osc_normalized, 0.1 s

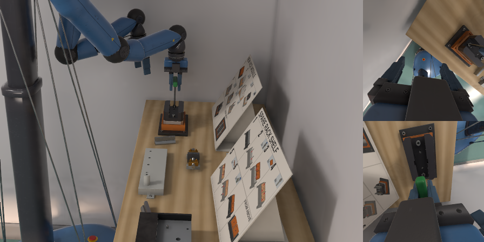R 443 209 1014, 0 0 -100, -100 -4 0, 22. L 294 334 1051, 11 6 -99, 47 -88 0, 94. Base. Camera 499 -1695 1700, -1 92 -40, 100 3 4

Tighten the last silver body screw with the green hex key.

[0.000, 0.000, 0.003, 0.000, 0.000, 0.000, 1.00, 0.000, 0.000, 0.000, 0.000, 0.000, 0.000, -1.00, 0.000, 0.000, 0.000]
